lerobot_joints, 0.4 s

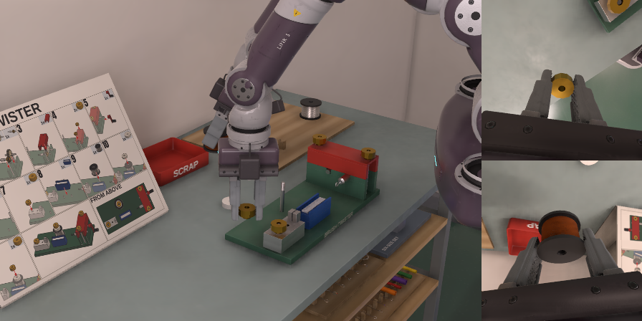R joints -3 55 -7 101 165 -5 -162, 596 -166 128, 43 0 -90, 0 100 0, 56. L joints -3 25 29 94 -1 32 111, 448 171 148, 0 1 -100, -96 -28 0, 28. Torso joints 732. Base. Camera 194 1313 790, 21 -88 -43, -97 -23 2
{"right_j1.pos": -3.0, "right_j2.pos": 55.1, "right_j3.pos": -7.0, "right_j4.pos": 101.4, "right_j5.pos": 164.6, "right_j6.pos": -5.3, "right_j7.pos": -162.2, "right_grip.pos": 59, "left_j1.pos": -3.0, "left_j2.pos": 24.8, "left_j3.pos": 29.1, "left_j4.pos": 94.5, "left_j5.pos": -1.4, "left_j6.pos": 31.6, "left_j7.pos": 110.8, "left_grip.pos": 30, "t1.pos": 732.2, "forward.pos": 0.0, "left.pos": 0.0, "turn_left.pos": 0.0}

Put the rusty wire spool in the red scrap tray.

{"right_j1.pos": -3.0, "right_j2.pos": 54.5, "right_j3.pos": -7.3, "right_j4.pos": 101.7, "right_j5.pos": 166.2, "right_j6.pos": -5.9, "right_j7.pos": -164.1, "right_grip.pos": 49, "left_j1.pos": -3.0, "left_j2.pos": 24.6, "left_j3.pos": 28.2, "left_j4.pos": 95.3, "left_j5.pos": -1.4, "left_j6.pos": 31.8, "left_j7.pos": 110.7, "left_grip.pos": 20, "t1.pos": 691.4, "forward.pos": 0.0, "left.pos": 0.0, "turn_left.pos": 0.0}
